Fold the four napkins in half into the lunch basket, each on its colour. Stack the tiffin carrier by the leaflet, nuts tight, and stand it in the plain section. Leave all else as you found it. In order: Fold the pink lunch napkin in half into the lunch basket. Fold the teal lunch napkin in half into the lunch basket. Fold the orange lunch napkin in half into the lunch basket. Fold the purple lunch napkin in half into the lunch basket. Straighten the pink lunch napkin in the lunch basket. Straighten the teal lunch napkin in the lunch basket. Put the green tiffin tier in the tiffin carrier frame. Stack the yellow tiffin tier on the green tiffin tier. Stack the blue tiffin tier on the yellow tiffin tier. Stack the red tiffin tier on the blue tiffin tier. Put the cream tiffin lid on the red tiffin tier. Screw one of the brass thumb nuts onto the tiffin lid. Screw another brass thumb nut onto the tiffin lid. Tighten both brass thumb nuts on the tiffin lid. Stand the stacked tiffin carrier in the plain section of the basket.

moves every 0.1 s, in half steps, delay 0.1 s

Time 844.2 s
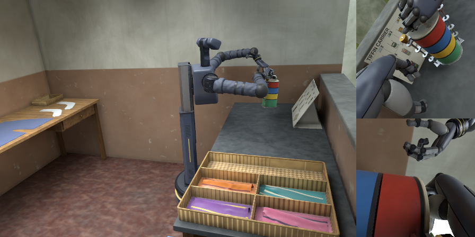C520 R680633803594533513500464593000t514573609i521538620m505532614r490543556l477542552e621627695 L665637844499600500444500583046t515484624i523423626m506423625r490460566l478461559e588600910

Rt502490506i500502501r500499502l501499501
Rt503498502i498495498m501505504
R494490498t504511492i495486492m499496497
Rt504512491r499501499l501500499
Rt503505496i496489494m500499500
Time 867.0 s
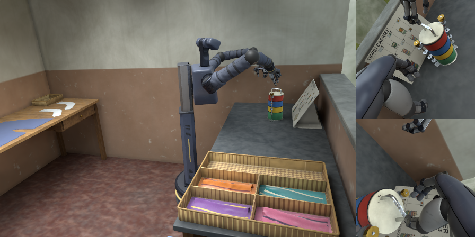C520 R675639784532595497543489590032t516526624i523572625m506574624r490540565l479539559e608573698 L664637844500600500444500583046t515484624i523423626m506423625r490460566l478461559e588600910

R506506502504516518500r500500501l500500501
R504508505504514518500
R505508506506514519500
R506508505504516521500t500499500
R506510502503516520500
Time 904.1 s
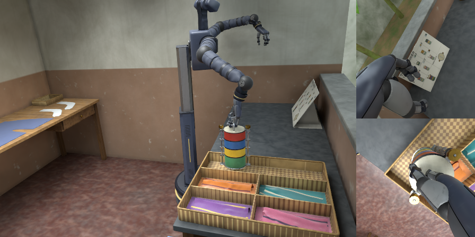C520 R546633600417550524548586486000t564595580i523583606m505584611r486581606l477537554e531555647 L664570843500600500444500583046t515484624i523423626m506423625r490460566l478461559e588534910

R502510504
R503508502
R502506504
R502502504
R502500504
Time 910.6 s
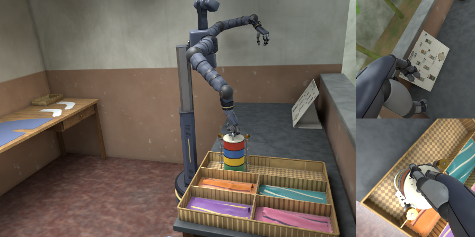C520 R547652599448585513582553479000t564595580i523580605m505584611r486578606l477537554e516556651 L664571844500600500444500583046t515484624i523423626m506423625r490460566l479461559e588534910

R503506500496500482500
R503506500498500483500
R501506498496500485500
R503506500495500486500
R502504501497500490500
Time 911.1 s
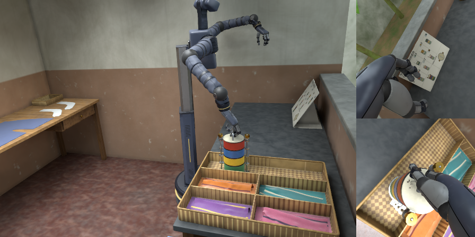C520 R548654599462592510589540477000t564595580i523580605m505584611r486578606l477537554e510559654 L664571844500600500444500583046t515484624i523423626m506423625r490460566l479461559e588534910

hold
hold
hold
R503500500500502497500
R507500498498502496500
R507500498498500496500
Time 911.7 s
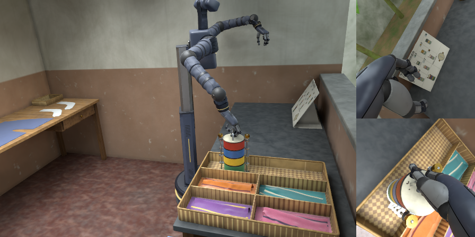C520 R549654599466593509590536476000t564595580i523580605m505584611r486578606l477537554e508560655 L664571844500600500444500583046t515484624i523423626m506423625r490460566l479461559e588534910

R507500498499500494500
R507500498499500494500
R508500499498500493500
R508502499497500490500
R507502498497500490500
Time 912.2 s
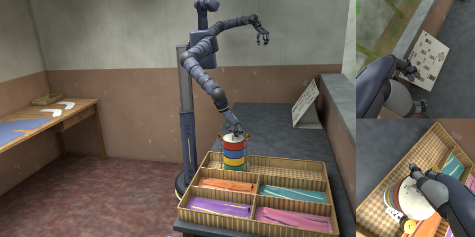C520 R551654598471595508592530476000t564595580i523580605m505584611r486578606l477537554e507562656 L664571844500600500444500583046t515484624i523423626m506423625r490460566l479461559e588534910

R507502498497500488500
R507500498497500488500
R508500499497500488500
R508500499497500488500
R508496499497500490500
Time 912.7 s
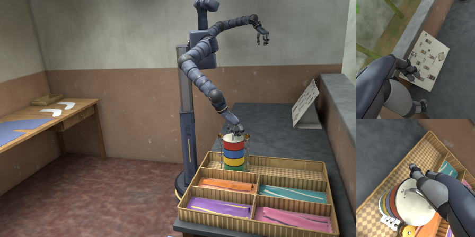C520 R554655598481598505595519475000t564595580i523580605m505584611r486578606l477537554e504566658 L664571844500600500444500583046t515484624i523423626m506423625r490460566l479461559e588534910

R507492498499500494500
R508492499498500496500
R510490497498500496500
R510480497
R510470497
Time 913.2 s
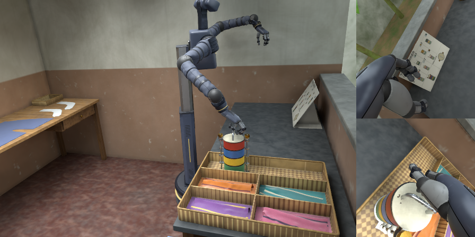C520 R556653597486599503596514475000t564595580i523580605m505584611r486578606l477537554e503567659 L664571844500600500444500583046t515484624i523423626m506423625r490460566l479461559e588534910

R510466497
R507466498
R506478499
hold
hold
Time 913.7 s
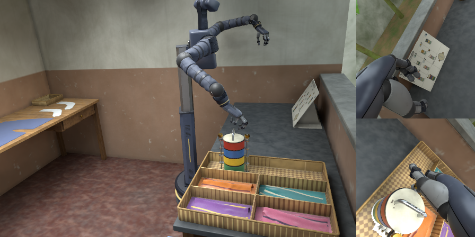C520 R558645596486599503596514475000t564595580i523580605m505584611r486578606l477537554e502563659 L664571844500600500444500583046t515484624i523423626m506423625r490460566l479461559e588534910

hold
R502482504l496505519
R505462506l493523534
R507454508l492528531
R507454508l495526518
R507454508l498513505
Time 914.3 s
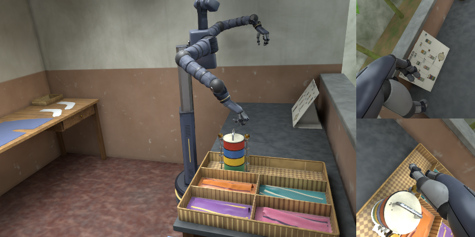C520 R559639597486599503596514475000t564595580i523580605m505584611r486578606l470554586e500559659 L664571844500600500444500583046t515484624i523423626m506423625r490460566l479461559e588534910

R508456506500502500500l500506502
R510462507498514499500
R511468508500526497500
R510468510498530496500
R509468512497532498500
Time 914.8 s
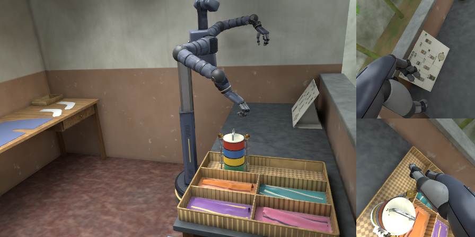C520 R562628599488599504593513465000t564595580i523580605m505584611r486578606l469568591e497552661 L664571843500600500444500583046t515484624i523423626m506423625r490460566l479461559e588534910

R511470516497532498500
R514470515495532496500
R515470514496532495500
R514472515498532496500
R514472515497532498500
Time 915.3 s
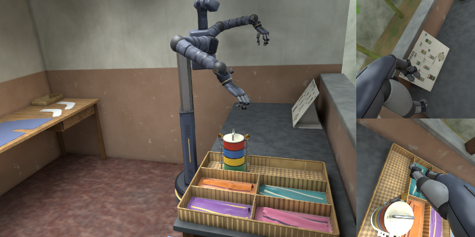C520 R565620603492600503579508439000t564595580i523580605m505584611r486578606l469569591e495538664 L664571844500600500444500583046t515484624i523423626m506423625r490460566l479461559e588534910

R514470515497532498500
R514470515498532496500
R515470514498532496500
R515470514496532495500
R513470512496532495500
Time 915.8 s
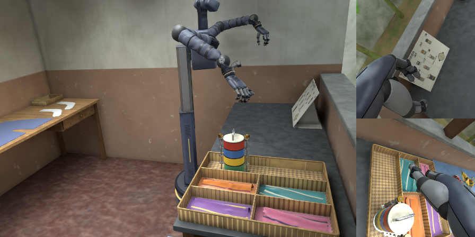C520 R569612607495600502558505419000t564595580i523580605m505584611r486578606l469569591e499525666 L664571844500600500444500583046t515484624i523423626m506423625r490460566l479461559e588534910

R512470514498532496500
R512472514497530498500
R508482509498520499500
hold
hold
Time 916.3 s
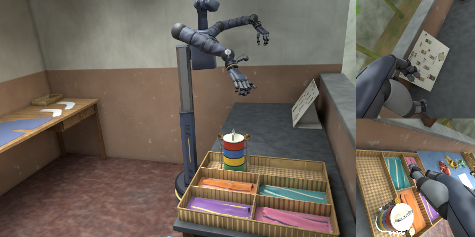C520 R572605610499600500535500406000t564595580i523580605m505584611r486578606l469569591e498523667 L664571844500600500444500583046t515484624i523423626m506423625r490460566l479461559e588534910

hold
hold
hold
Rt502498502i500501502m500500501
Rt511480514i499506512m500503504r501501502l500500501
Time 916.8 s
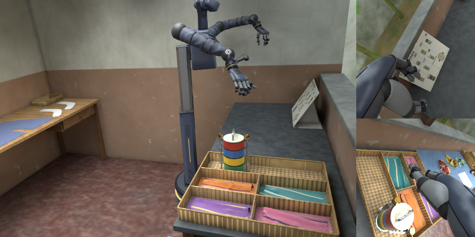C520 R572605610499600500535501406000t564595580i523580605m505584611r486578606l469569591e499523667 L664571844500600500444500583046t515484624i523423626m506423625r490460566l479461559e588534910

Rt507449533i499515519m500509509r501508508l501505507
Rt480421541i499525514m499515511r501518514l502517514
Rt443414531i499517507m499515509r501521512l502532510
Rt449440514r500517507l502531501
Rt465468499i499500500m500507502r500508502l502516497
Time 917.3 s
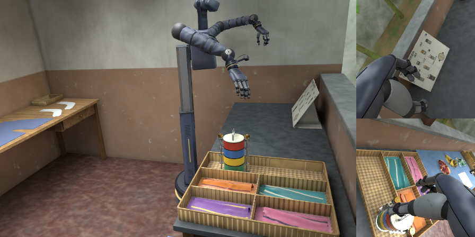C520 R572605610499600500535501406081t539508626i522607624m504601624r488599620l470595605e499523667 L664571844500600500444500583046t515484624i523423626m506423625r490460566l479461559e588534910

Rt488487497m500504501r500505501
Rt493495498r500503500l501500500
Rt497498499
hold
hold
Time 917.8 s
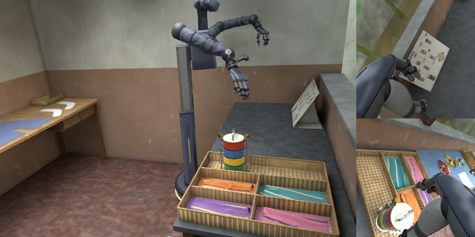C520 R572605610499600500535501406096t515488623i521602625m504606625r487607622l472604602e499523667 L664571844500600500444500583046t515484624i523423626m506423625r490460566l479461559e588534910

hold
hold
hold
hold
hold
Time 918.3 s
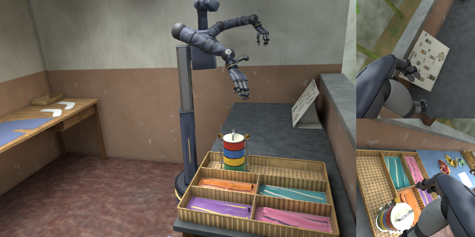C520 R572605610499600500535501406096t515488623i521602625m504606625r487607621l472604602e499523667 L664571844500600500444500583046t515484624i523423626m506423625r490460566l479461559e588534910

hold
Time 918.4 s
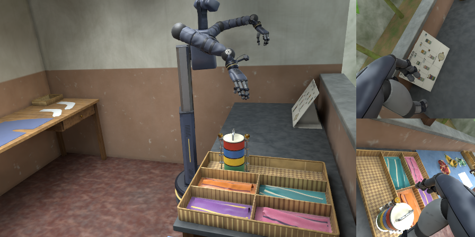C520 R572605610499600500535501406096t515488623i521602625m504606625r487607621l472604602e499523667 L664571844500600500444500583046t515484624i523423626m506423625r490460566l479461559e588534910

hold
hold
hold
hold
hold
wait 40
done
